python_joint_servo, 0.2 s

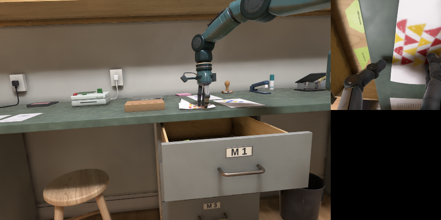R joints -24 -11 71 48 5 67 35, 531 320 206, -12 1 -99, 99 -3 -12, 58, tips 0 -6 121, 10 66 121, -10 66 122. Torso joints 657. Camera -228 532 336, 98 -8 -18, -9 -99 -5
arm.servo_j([-0.421, -0.188, 1.237, 0.832, 0.087, 1.161, 0.605])
arm.gripper.move(0.058)
arm.move_thumb(0.000, -0.006, 0.121)
arm.move_index(0.010, 0.066, 0.121)
arm.move_middle(-0.010, 0.066, 0.122)
torso.move(0.657)

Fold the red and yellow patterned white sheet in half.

arm.servo_j([-0.421, -0.222, 1.195, 0.933, 0.023, 1.069, 0.681])
arm.move_middle(-0.010, 0.065, 0.122)
